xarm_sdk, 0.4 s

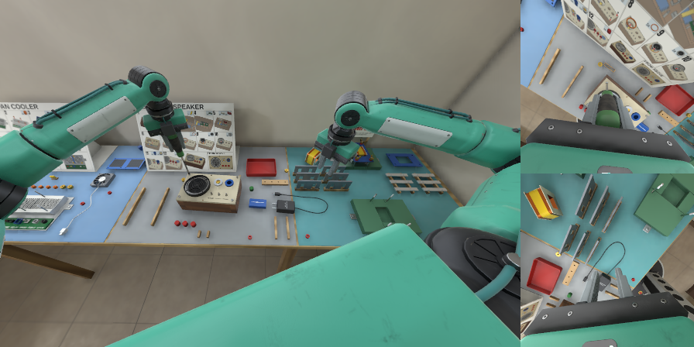R 424 -373 189, 0 0 -100, -94 -34 0, 30. L 666 82 224, 3 2 -100, 10 -99 -2, 29. Base. Head -20 49. Camera 128 -29 615, 62 -23 -75, -34 -94 0
right.set_servo_cartesian([424.4, -373.4, 188.5, 179.8, 0.3, -70.2])
right.set_gripper_position(231)
left.set_servo_cartesian([666.5, 82.2, 224.2, -178.9, -2.0, 5.8])
left.set_gripper_position(222)
base.move(0.0, 0.0, 0.0)
head.move(-20.1, 48.7)

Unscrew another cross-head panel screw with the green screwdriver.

right.set_servo_cartesian([424.1, -373.3, 188.0, 179.8, 0.3, -70.2])
left.set_servo_cartesian([664.9, 84.7, 222.3, -179.7, -2.3, 59.7])
left.set_gripper_position(0)
base.move(0.0, -0.3, 0.0)
head.move(-20.2, 48.7)
